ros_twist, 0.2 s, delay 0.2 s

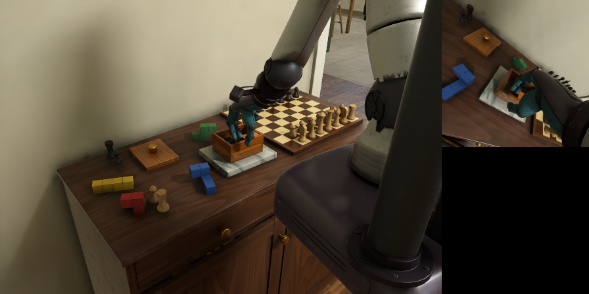R 481 31 89, 0 0 -100, 99 12 0, 28, tips 15 25 124, 23 68 125, 7 69 125, -10 40 66, -21 39 60. Base. Camera -211 449 537, 77 -39 -51, -46 -89 -1

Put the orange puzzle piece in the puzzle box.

twist: {linear: {x: -0.002, y: -0.004, z: -0.016}, angular: {x: 0.00, y: 0.00, z: 0.00}}
gripper: {position: 0.028}
thumb: {thumb_x: 0.000, thumb_y: 0.000, thumb_z: 0.000}
index: {index_x: 0.000, index_y: 0.000, index_z: 0.000}
middle: {middle_x: 0.000, middle_y: 0.000, middle_z: 0.000}
ring: {ring_x: 0.000, ring_y: 0.000, ring_z: 0.000}
little: {little_x: 0.000, little_y: 0.000, little_z: 0.000}
cmd_vel: {linear: {x: 0.000, y: 0.000}, angular: {z: 0.00}}
